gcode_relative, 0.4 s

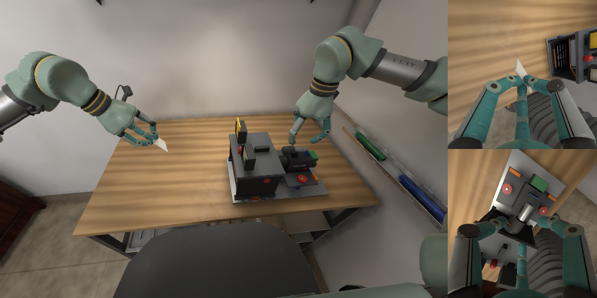R 471 -292 997, 0 0 -100, -100 0 0, 59, tips 0 -38 147, 32 19 146, -33 19 146. L 501 178 1003, 19 -43 -88, 27 -84 47, 0, tips 0 10 146, 6 -4 146, -6 -4 146. Base. Head -6 46. Camera 106 -8 1342, 69 -7 -72, -10 -100 0

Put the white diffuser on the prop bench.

T1 G91 G1 X0.0 Y0.3 Z0.1 A0.0 B0.0 C0.0 S59.4
T2 G91 G1 X21.3 Y70.8 Z-38.2 A-9.2 B-2.8 C4.9 S0.0
